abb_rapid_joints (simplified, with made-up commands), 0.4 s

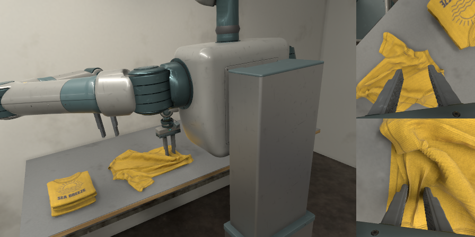R joints 73 18 -102 82 75 -71 68, 616 -56 15, 0 0 -100, 0 100 0, 31. L joints 87 54 -88 116 90 -86 28, 541 264 253, 0 -8 -100, 57 82 -7, 50. Torso joints 811. Base. Camera -496 470 665, 83 -44 -34, -49 -87 -8
T_ROB_R: MoveAbsJ [72.7,17.5,-102.4,81.8,75.0,-70.7,68.5], v10, fine, tool0;
T_ROB_R: g_MoveTo 31.3;
T_ROB_L: MoveAbsJ [86.7,53.9,-87.9,116.1,89.9,-86.0,27.6], v10, fine, tool0;
T_ROB_L: g_MoveTo 50.4;
Set_torso [811.1];
Set_base [0.0,0.0,0.0];

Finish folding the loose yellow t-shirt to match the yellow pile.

T_ROB_R: MoveAbsJ [72.5,16.9,-102.4,81.3,75.0,-70.8,68.7], v20, fine, tool0;
T_ROB_R: g_MoveTo 14.6;
Set_base [-0.1,0.0,0.0];
